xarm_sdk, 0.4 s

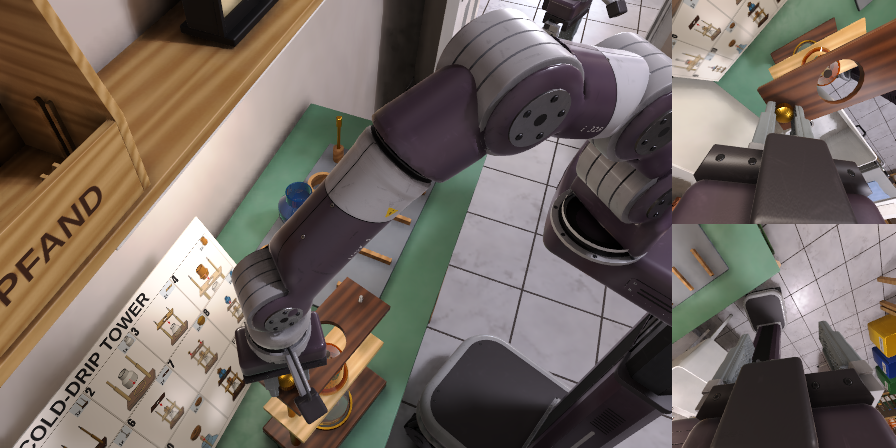R 336 -240 334, 0 0 -100, 0 -100 0, 94. L 250 599 301, 0 0 -100, -55 -84 0, 25. Base. Camera 35 754 959, 41 -46 -79, -74 -67 1
right.set_servo_cartesian([336.1, -240.2, 333.7, 180.0, 0.1, 0.0])
right.set_gripper_position(850)
left.set_servo_cartesian([250.0, 598.9, 300.9, 179.9, 0.0, -33.2])
left.set_gripper_position(229)
base.move(0.0, 0.0, 0.0)

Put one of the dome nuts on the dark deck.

left.set_servo_cartesian([251.4, 599.8, 299.5, 179.7, -0.1, -82.7])
left.set_gripper_position(147)
base.move(-0.1, 0.0, 0.0)
